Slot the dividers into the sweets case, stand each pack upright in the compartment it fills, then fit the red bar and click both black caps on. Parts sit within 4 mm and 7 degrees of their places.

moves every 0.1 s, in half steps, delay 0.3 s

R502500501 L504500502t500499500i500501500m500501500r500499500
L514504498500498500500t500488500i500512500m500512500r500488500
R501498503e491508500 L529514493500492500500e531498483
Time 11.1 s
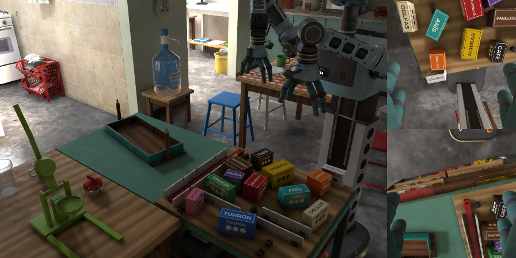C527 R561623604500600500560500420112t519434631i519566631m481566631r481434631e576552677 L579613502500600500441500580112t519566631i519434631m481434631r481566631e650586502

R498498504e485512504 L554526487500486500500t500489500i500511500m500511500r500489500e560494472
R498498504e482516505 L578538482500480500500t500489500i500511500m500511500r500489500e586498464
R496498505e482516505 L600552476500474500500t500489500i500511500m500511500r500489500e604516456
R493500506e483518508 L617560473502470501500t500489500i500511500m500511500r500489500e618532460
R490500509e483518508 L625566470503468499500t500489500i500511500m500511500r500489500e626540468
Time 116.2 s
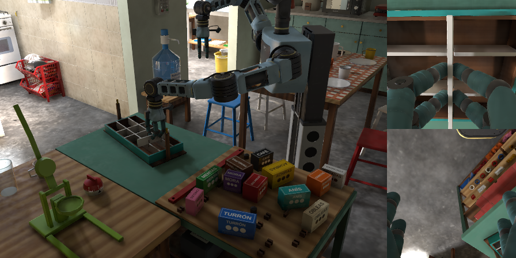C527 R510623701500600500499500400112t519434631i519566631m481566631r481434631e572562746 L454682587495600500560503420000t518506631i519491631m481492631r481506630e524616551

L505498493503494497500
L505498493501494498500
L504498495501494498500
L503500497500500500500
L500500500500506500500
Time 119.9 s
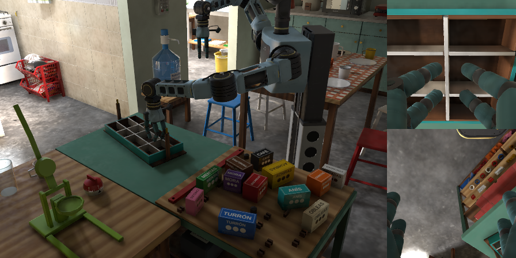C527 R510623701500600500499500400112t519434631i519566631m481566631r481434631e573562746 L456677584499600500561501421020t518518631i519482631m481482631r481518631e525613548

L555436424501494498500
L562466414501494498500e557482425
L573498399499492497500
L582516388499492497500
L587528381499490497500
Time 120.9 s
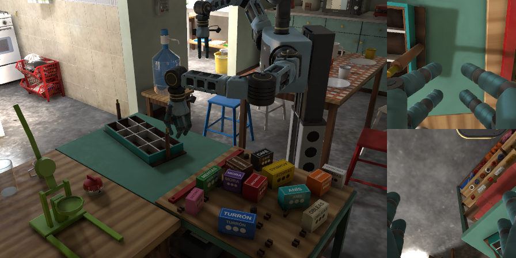C527 R510623701500600500499500400112t519434631i519566631m481566631r481434631e572562746 L484661545499600500569501428020t518518631i519482631m481482631r481518631e558606514

L575528400499492497500
L564524414498494499500
L549518434498494499500
L536512453
L523506473
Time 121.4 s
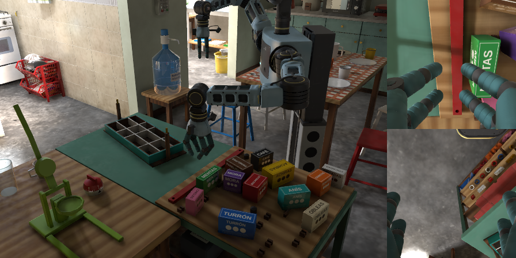C527 R510623701500600500499500400112t519434631i519566631m481566631r481434631e572562746 L502668520499600500574501433020t518518631i519482631m481482631r481518631e579606508

hold
hold
hold
hold
hold
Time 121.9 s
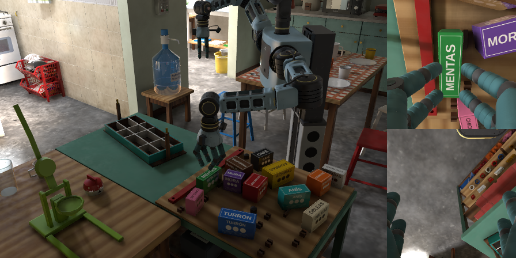C527 R510623701500600500499500400112t519434631i519566631m481566631r481434631e572562746 L508671512500600500575500434020t518518631i519482631m481482631r481518631e584605507

L501498503
L500498504
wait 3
L501514503t500506500i500494500m500494500r500506500
L501532503t500511500i500488500m500488500r500512500
L501548503i500489500m500489500
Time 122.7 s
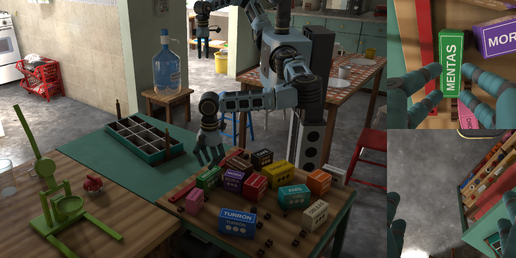C527 R510623701500600500499500400112t519434631i519566631m481566631r481434631e572562746 L507671512500600500575500434020t518518631i519482631m481482631r481518631e583605507

L502552501
L502546501
L502534501
L502520501
hold
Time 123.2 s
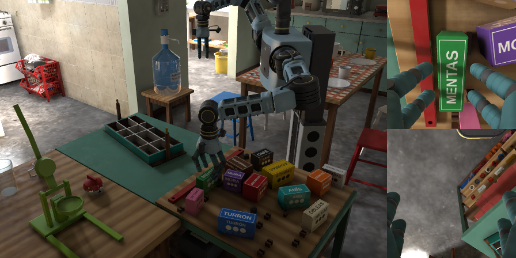C527 R510623701500600500499500400112t519434631i519566631m481566631r481434631e572562746 L507681512500600500575500434042t518529631i519471631m481471631r481529631e581606508

hold
L504498502
hold
Lt500495500i500506500m500506500r500495500
Li500511500m500511500r500489500
Lt500494500
Lt500494500i500506500m500505500r500496500
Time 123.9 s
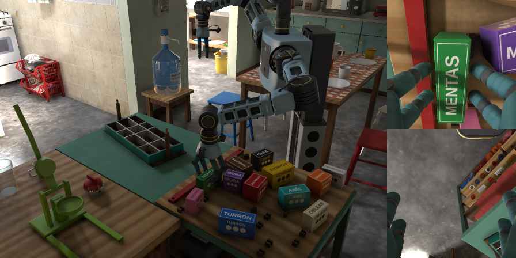C527 R510623701500600500499500400112t519434631i519566631m481566631r481434631e572562746 L507683512500600500575500434042t518529631i519470631m481470631r481529631e581606508

Lt500496499i500505499m500505499r500496499
Lt500490497i500515495m500515495r500485495
Lt500484494i500525490m500524490r500476491
Lt500483493i500527488m500527488r500474489
Lm500526489
hold
L502494501
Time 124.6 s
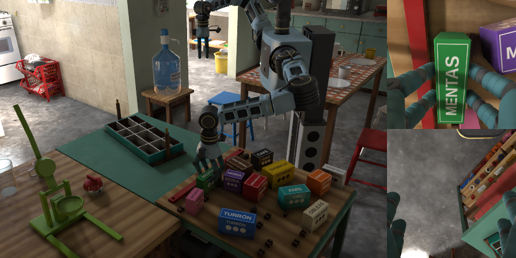C527 R510623701500600500499500400112t519434631i519566631m481566631r481434631e572562746 L507683512500600500575500434027t518522631i519479631m481478631r481522631e581606508

L502478501
L500458504500502500500
L491438520500510500500
L480428541498520499500
L465424570496536498500
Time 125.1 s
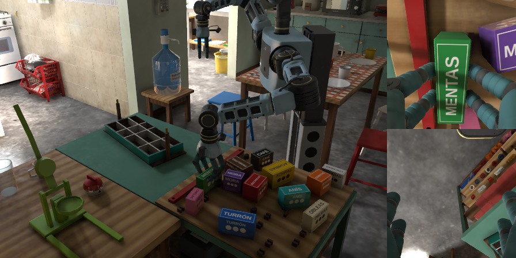C527 R510623701500600500499500400112t519434631i519566631m481566631r481434631e572562746 L507679512500600500575500434027t518522630i519479631m481478631r481522631e582606508

L452424595496548498500
L445426611496558498500
Re498500499 L440426618496560498500e409494523
L441426618496562500500
L441424618496562500500
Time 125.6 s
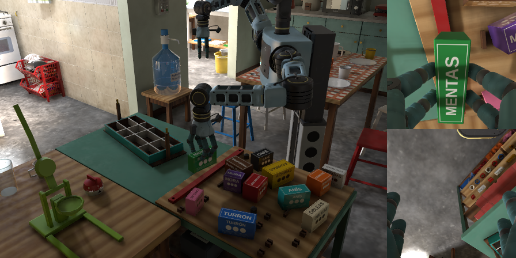C527 R510623701500600500499500400112t519434631i519566631m481566631r481434631e572562746 L499664527500600498554498416027t518522630i519479631m481478631r481522631e573606509

L441428620495562502500
L440434622495562502500
L436452625495564502500
L437476628497566503500
L437508629497568503500
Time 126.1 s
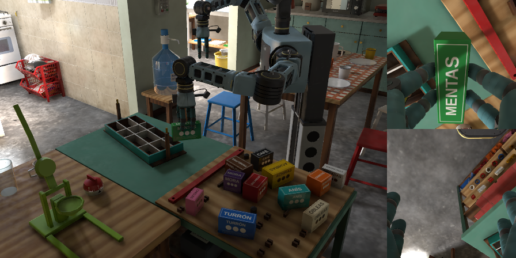C527 R510623701500600500499500400112t519434631i519566631m481566631r481434631e572562746 L483647556498600493504493400027t518522630i519479631m481478631r481522631e551603518

L437534628496568505500e424502584
L437552623498566505500t501485495
L438560621498564505500
L440562618499562506500
L445562611499560508500
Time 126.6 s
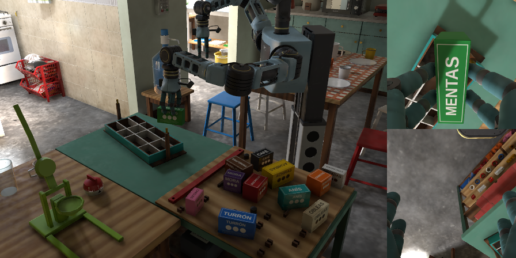C527 R510623701500600500499500400112t519434631i519566631m481566631r481434631e572562746 L470650581494600492459490409027t518522630i519479631m481478631r481522631e531603536

L453562593499550508500
L464562572499538506500
L479558543502524505500
L489552519
L496534505501506503500
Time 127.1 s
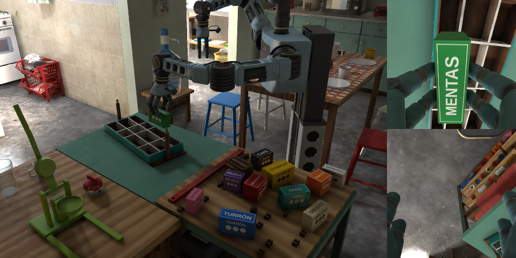C527 R510623701500600500499500400112t519434631i519566631m481566631r481434631e572562746 L457664604489599494426488434027t519522630i519479631m481478631r481522631e521608556

L501516498
hold
hold
hold
hold
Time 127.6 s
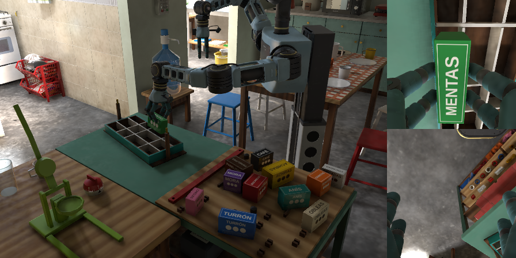C527 R510623701500600500499500400112t519434631i519566631m481566631r481434631e572562746 L456671607487599496422487439027t519522630i519479631m481478631r481522631e521611559

hold
L502500495
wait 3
L503504497500498500500
L504508495
L504514495
L505514498
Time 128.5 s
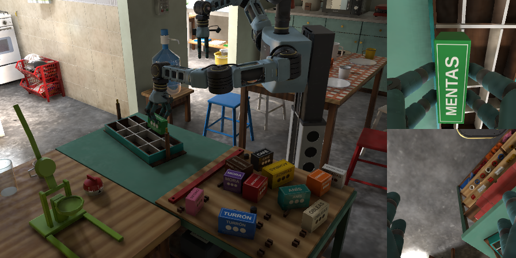C527 R510623701500600500499500400112t519434631i519566631m481566631r481434631e572562746 L456671607487599496422487438027t519522630i519479631m481478631r481522631e521611559

L510510498
L512506497501500498500
L508510497503500493500
L500518496504500486500
L492526494504500480500
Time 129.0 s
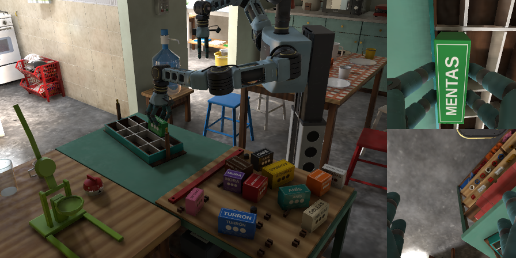C527 R510623701500600500499500400112t519434631i519566631m481566631r481434631e572562746 L456674606487599496423487438027t519522630i519479631m481478631r481522631e521612558

L488530493505500478500t500486496i501526488m501526488r501475489
L492530494505500485500
L497530497
L501524498
L503518499
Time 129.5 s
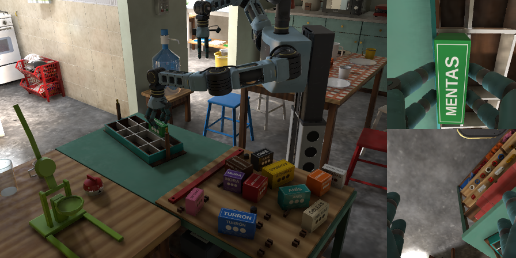C527 R510623702500600500499500400112t519434631i519566631m481566631r481434631e572562746 L455679606499600499422499438027t519522630i519479631m481478631r481522631e520615566

L503510497
hold
Li501526488m501525489r501474489
hold
hold
